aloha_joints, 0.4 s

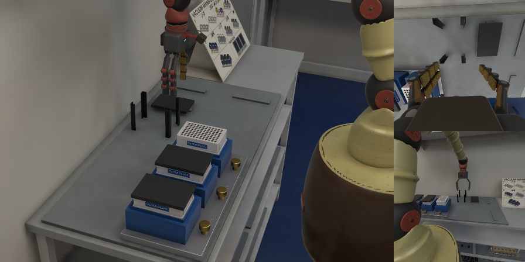R joints 26 22 25 79 1 54 -12, 604 -272 1034, -1 1 -100, -24 -97 -1, 106. Torso joints 262. Base. Camera 443 1133 1752, 5 -84 -53, -100 -8 3
[0.449, 0.381, 0.432, 1.386, 0.014, 0.951, -0.211, 0.80, 0.262, 0.000, 0.000, 0.000]

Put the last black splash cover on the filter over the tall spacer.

[0.558, 0.568, 0.381, 1.199, 0.003, 0.993, -0.313, 0.80, 0.262, 0.000, 0.000, 0.000]
